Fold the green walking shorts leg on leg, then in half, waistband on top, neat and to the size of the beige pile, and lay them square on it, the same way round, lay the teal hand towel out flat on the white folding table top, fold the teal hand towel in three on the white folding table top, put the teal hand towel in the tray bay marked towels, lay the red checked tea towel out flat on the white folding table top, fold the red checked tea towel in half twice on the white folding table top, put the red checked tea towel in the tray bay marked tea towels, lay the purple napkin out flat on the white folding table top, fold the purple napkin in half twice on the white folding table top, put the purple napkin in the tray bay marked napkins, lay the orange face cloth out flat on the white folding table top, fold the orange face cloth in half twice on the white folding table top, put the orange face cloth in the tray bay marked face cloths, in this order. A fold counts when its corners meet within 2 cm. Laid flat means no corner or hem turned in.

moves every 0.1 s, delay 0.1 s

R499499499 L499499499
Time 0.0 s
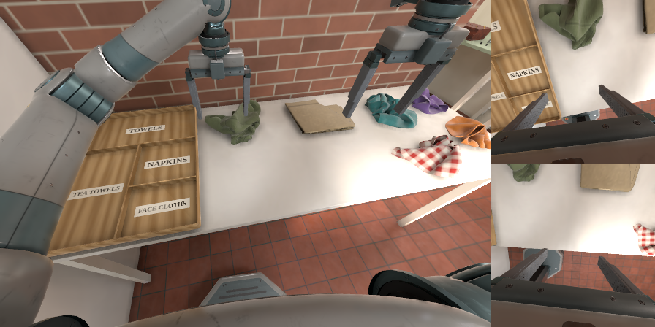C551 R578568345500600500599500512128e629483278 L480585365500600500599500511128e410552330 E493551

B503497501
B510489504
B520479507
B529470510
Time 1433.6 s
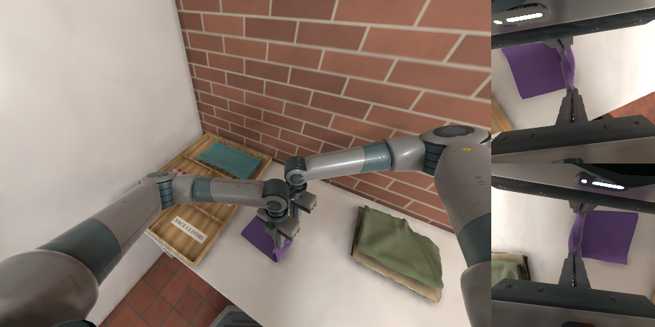C546 R547667331516598486427521565003e612566322 L528668309515598486573479435003e434609326 E502545

R506499493 L506499493 B504505500
R505499495 L504499494 B503503500
R503499496 L503500496 B502502500
R502499497 L502499497
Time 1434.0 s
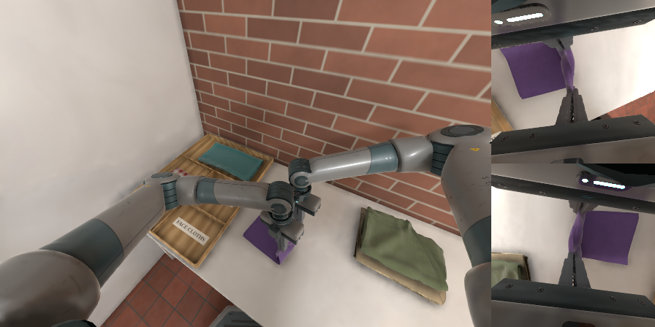C546 R549667329515598486427521565003e614565321 L531667307515598486573479435003e437609326 E502545

hold
hold
hold
R499499499
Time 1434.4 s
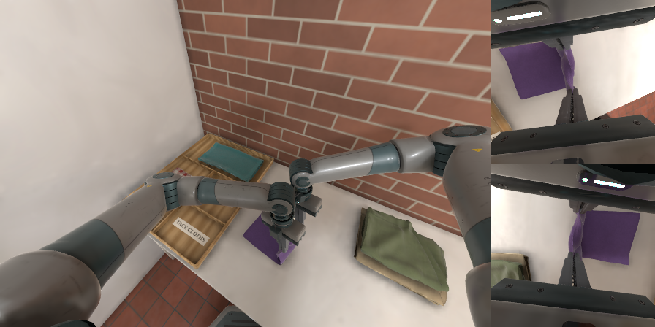C546 R550667328515598486427521565003e614565321 L531667306515598486573479435003e437610326 E502545

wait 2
R493500504499499499500 L493499504499499499500
R486501510499499498500 L487499511499499498500
R477501518498498497500 L478500518498498497500
R471502524498497496500 L472502523497497496500
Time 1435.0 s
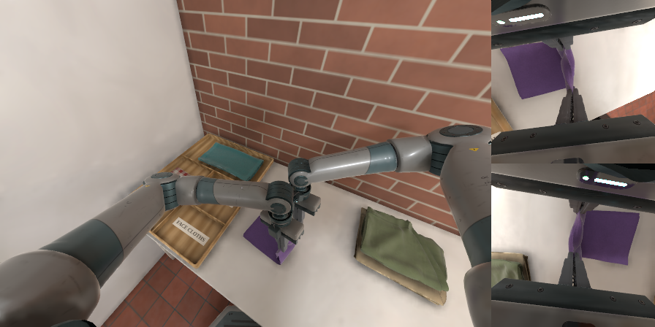C546 R548668330516598486427522564003e612566322 L530667307516598486573479435003e435609327 E502545

R468504526497497496500 L471504524497497496500
R469506524497497496500 L473506524496496496500
R473508521497497496500 L476508522497497496500
R477510518497498496500 L478511520497497496500
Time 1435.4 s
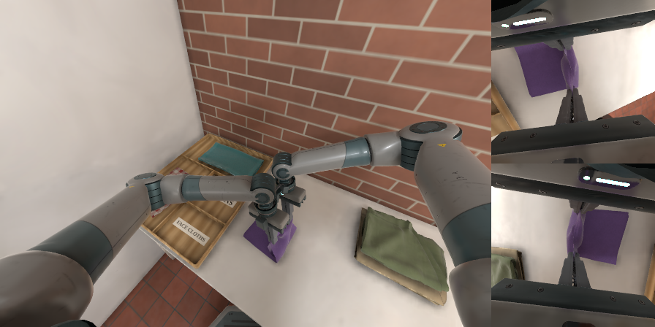C546 R539669338521596482426528561003e597568329 L521669316521596483574473439003e422609325 E502545

R480513516497498496500 L479515517497499496500
R481517515498499496500 L481519515497499496500
R483521513498499496500 L483522512497500495500
R485524511498500496500 L485524509497500495500
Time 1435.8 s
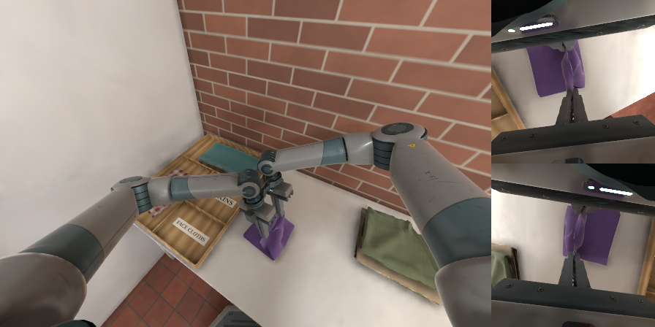C546 R533674343526594479426533559003e586573332 L515674321525595480574468441003e413611322 E502545

R488523509498500497500e469517504 L487523506
R491519506498500498500 L490520504498500497500
R494512504 L494513502
hold
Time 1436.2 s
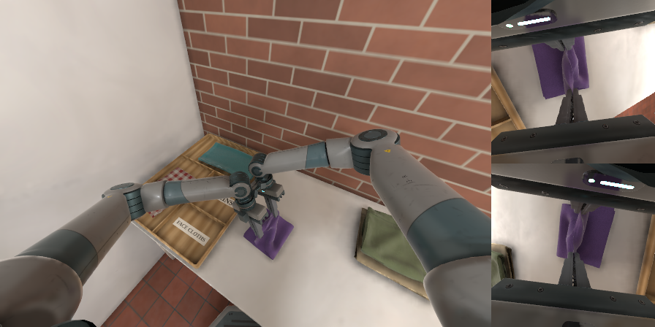C546 R529680346529593477427537558003e579577333 L512680323529593477573463442003e410614319 E502545

hold
hold
hold
R504494496501500501500 L504494496501500501500
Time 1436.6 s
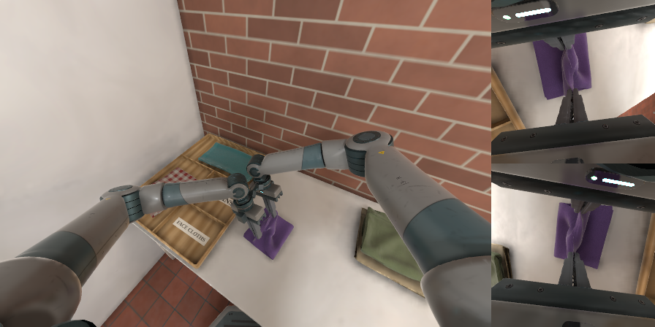C546 R528682347529593477427537557003e577578333 L511682324530593477572462442003e409615318 E502545

R509488493502500502500 L509487492502500502500
R516480489503500503500 L516479487503500503500
R521475485504500504500 L522474483503500505500
R522472482504500505500 L523472481503500505500
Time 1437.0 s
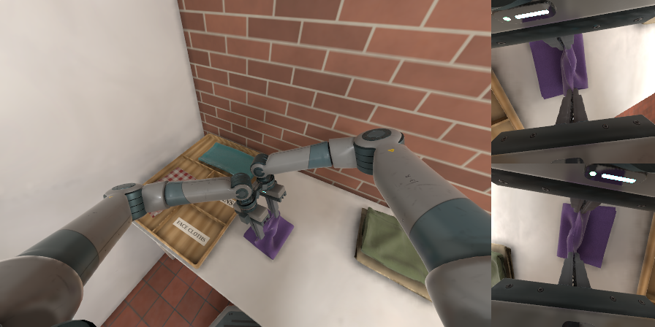C546 R532678344527594479426534558003e585574332 L514678321527594479573466441003e413613320 E502545

R522470480504500505500 L523471480504500506500
R523468480504500506500 L522468480504500506500
R523466479504500506500 L522467480504500506500
R524471479504500506500e544478483 L523471479504500506500e538484515
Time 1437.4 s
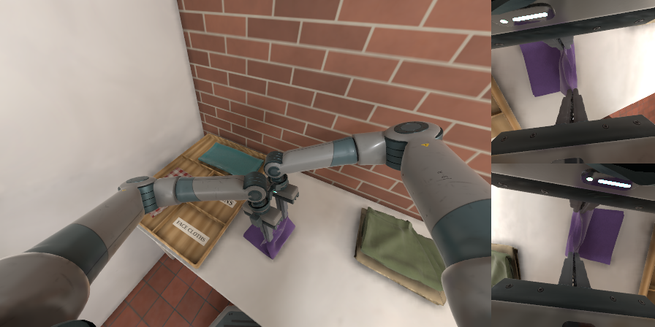C546 R538669339522596483424527560003e595569330 L521669316522596483575472440003e420611323 E502545

R525478479504500505500 L524478478504500505500
R527490476503501504500 L527490477504500505500
R529500475502500503500 L528499477
R524508479 L523507481
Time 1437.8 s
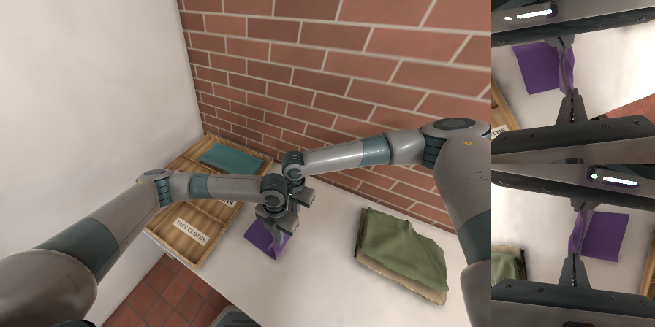C546 R546663333516598488423520561003e609563324 L528663310516598487577479439003e432607328 E502545

R515513486 L513511487
R501516498498500498500 L499514497499500498500
R489519507496500496500 L487517505497500495500
R480520514495500494500 L479520512496500494500
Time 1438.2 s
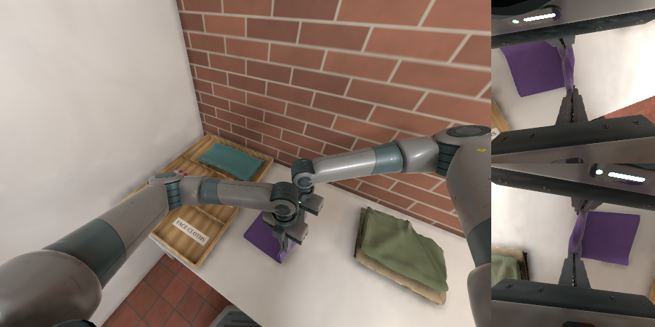C546 R550668330515598488423520561003e615565320 L532667307515598487577480439003e438609327 E502545

R477520515496500494500 L477522514496500494500
R478520515496500494500 L478522514496500494500
R481520515497500494500 L480522514496500494500
R482521515496500494500 L481522514496500495500
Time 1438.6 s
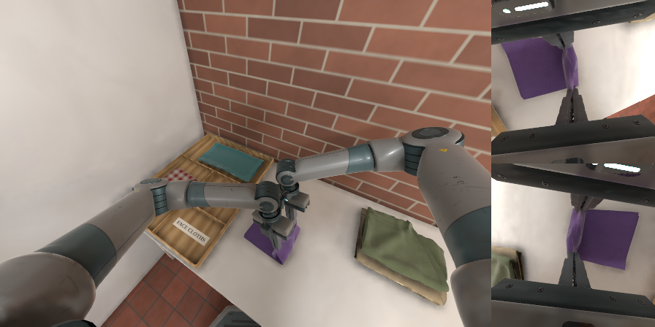C546 R545674334522596482425528559003e605570325 L526674311522596483575472440003e429613323 E502545

R482521514497500495500 L481523513496500495500
R484518512497500496500 L483520512497500496500
R487514508498500497500 L485516509497500496500
R492508505 L490510506
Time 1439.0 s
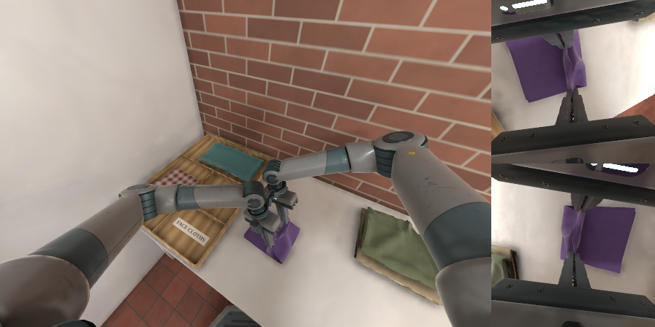C546 R539681339527594478427535558003e591576330 L520681315527594478573465442003e418616319 E502545

R496504502
hold
hold
hold
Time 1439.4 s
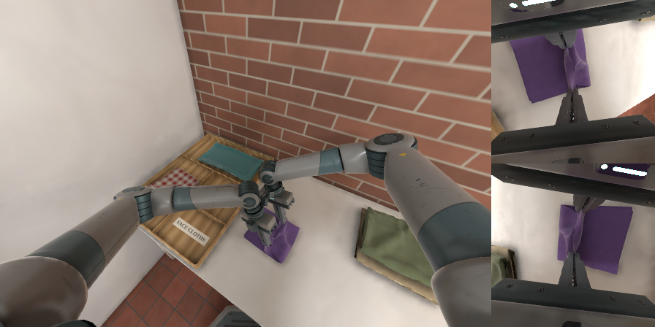C546 R538682339528593478427536558003e589578330 L519683316528593478573464442003e416617319 E502545

R498501501500500499500 L498501500
R496503503499500498500 L496502502499500499500
R493505505 L493504504498500498500
R492507507498500498500e481505504 L491506506
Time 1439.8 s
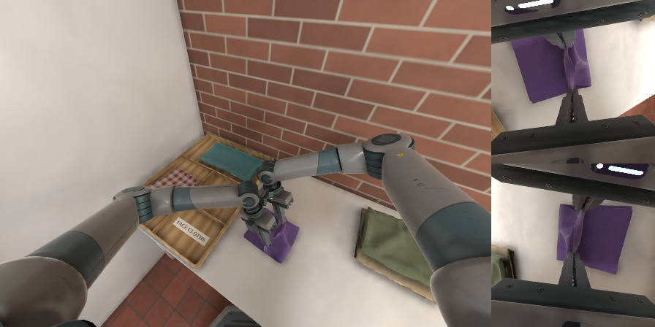C546 R537683340529593477427537558003e588578331 L518683317529593477573464442003e416617319 E502545

R491508508498500498500 L490508507498500497500
R490508508498500497500 L489509507
R490508508 L489510507498500497500
R490508507499500497500 L489510507
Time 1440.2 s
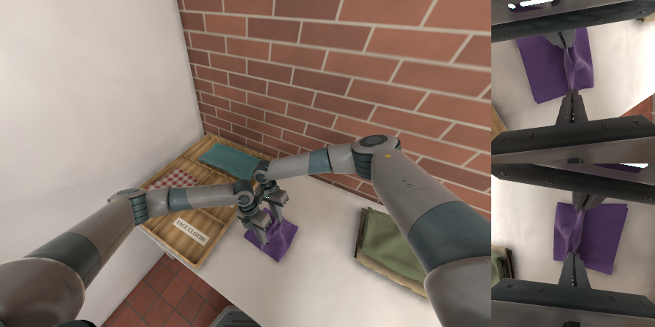C546 R534686343531592475428540557003e582580332 L516686319531592476572460443003e412617317 E502545

R492508506 L491509506498500498500
R493507505499500498500 L493506504
L496504502499500499500
hold
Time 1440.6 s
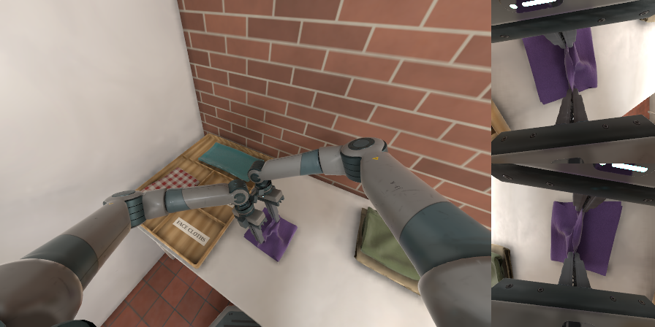C546 R532689345533590473429543556003e575583332 L513689322533591474571458444003e409618315 E502545

hold
hold
L500499499
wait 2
R498501501499500499500 L498501500499500498500
R497503502498500497500 L497503501497500497500
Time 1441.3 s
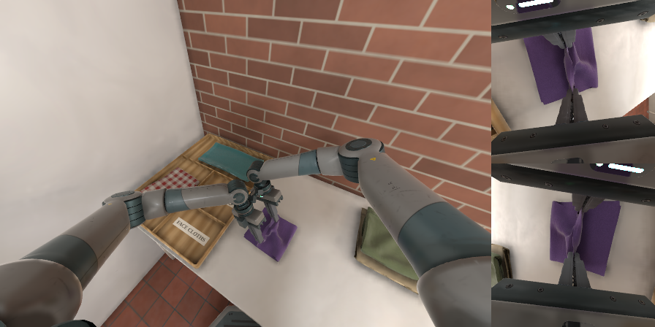C546 R531689345533590473429543556003e575583332 L513689322533591474571458444003e409618315 E502545

R494505504496500495500 L495506503496500495500
R493506505495500493500 L494507504495500493500
R493506505495500493500 L494506504495500493500
R495505504496499494500 L494505504496500494500
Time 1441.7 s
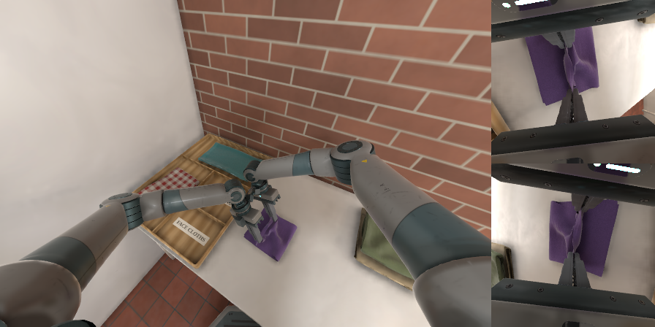C546 R530691347538587469432549554003e566587332 L511691323538587470568451446003e406620313 E502545

R497503502 L497502502497500496500
hold
hold
hold
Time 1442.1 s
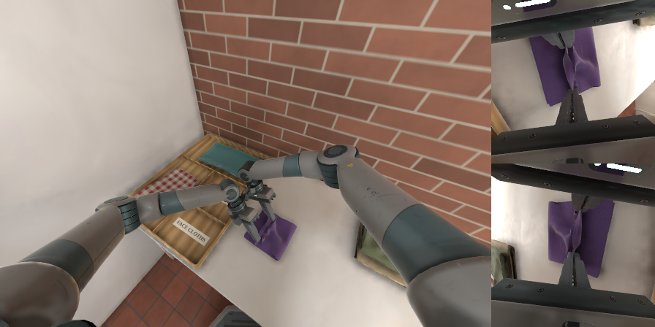C546 R529692347542585467433553552003e562589332 L510692324542585467566447447003e406621312 E502545

hold
hold
R497496502500500500514 L496497502500500500514
R493494504501500501536 L493495504501500501536
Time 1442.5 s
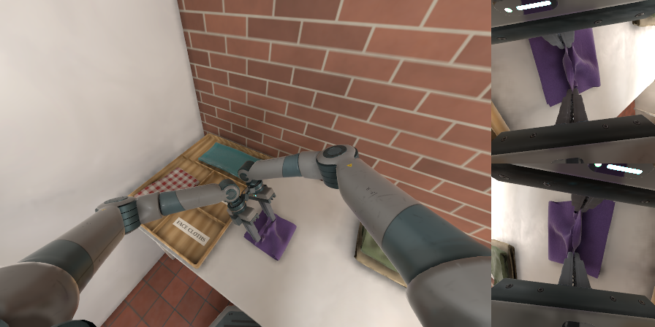C546 R529692347542585467433553552003e562589332 L510692324542585467566447447003e405621312 E502545

R490492507504500504500 L489492507503500504500
R488490508507500508503 L488490508507500509504
R490487508510500513500 L490487507510500513500e505480518
R493483506512500516500 L493483505513500516500
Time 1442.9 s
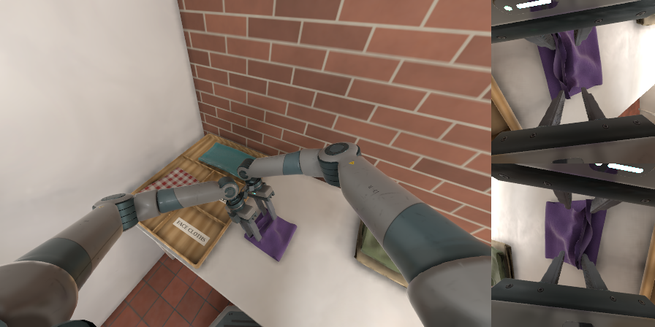C546 R525689350536589472430546555042e565586333 L507689326536589472570454445042e405617314 E502545

R497478503514500518500e554473500 L497477503514500518500
R500473500514501518500e558472497 L499473501514500518500
R501472498512501517500e553474495 L501472500513500516500
R501475497509501513500e544481493 L502475499510500513500
